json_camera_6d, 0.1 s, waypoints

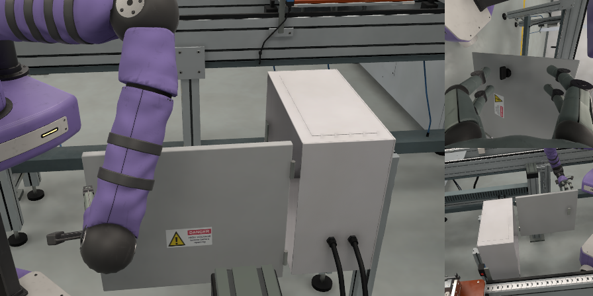R -225 137 937, -26 0 96, -13 -99 -4, 92, tips 18 -54 147, 18 54 147, -18 54 147, -18 -54 146. Camera 1266, 0 -87 -49
{"arm": {"position": [-0.225, 0.137, 0.937], "rotation": [-0.956, 0.134, -0.261, -0.128, -0.991, -0.037], "gripper": 0.092, "thumb": [0.018, -0.054, 0.147], "index": [0.018, 0.054, 0.147], "middle": [-0.018, 0.054, 0.147], "ring": [-0.018, -0.054, 0.146]}}

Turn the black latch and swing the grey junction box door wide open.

{"arm": {"position": [-0.225, 0.135, 0.936], "rotation": [-0.955, 0.134, -0.264, -0.128, -0.991, -0.041], "gripper": 0.093, "thumb": [0.018, -0.054, 0.147], "index": [0.018, 0.055, 0.147], "middle": [-0.018, 0.054, 0.147], "ring": [-0.018, -0.054, 0.147]}}
